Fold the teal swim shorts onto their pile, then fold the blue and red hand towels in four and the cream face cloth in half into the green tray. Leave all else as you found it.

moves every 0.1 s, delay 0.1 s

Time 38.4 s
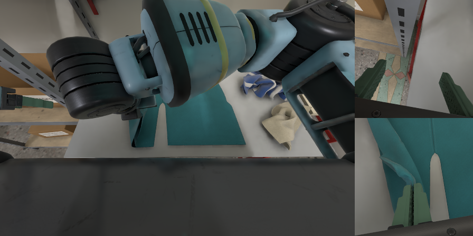C563 R474573301492589545599500517003e550527301 L400570298500591542600501500080e355526211 E500563

hold
L499500500
hold
hold
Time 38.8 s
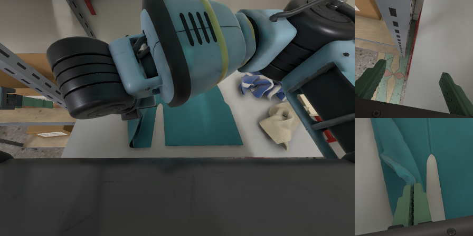C563 R475573301492589545599500517003e551527301 L400570298500591542600500500080e357526211 E500563

hold
hold
hold
hold
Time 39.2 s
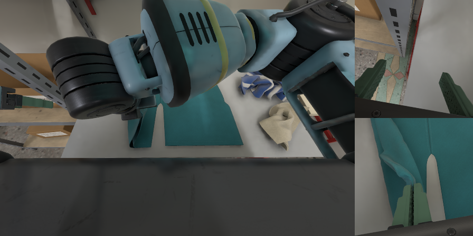C563 R475573301492589545599500517003e551527301 L400570298500591542600500499080e357526211 E500563

hold
hold
hold
hold
hold
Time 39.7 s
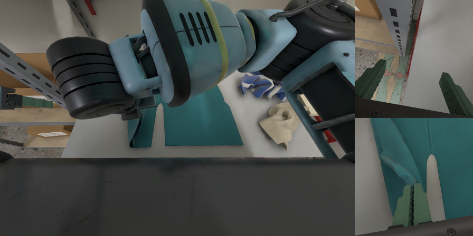C563 R475573301492589545599500517003e551527301 L400570298500591542600500499080e357526211 E500563

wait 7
L512503506502501500495
L523506513505501500489
L529508518506502500500
L529509521507502500493
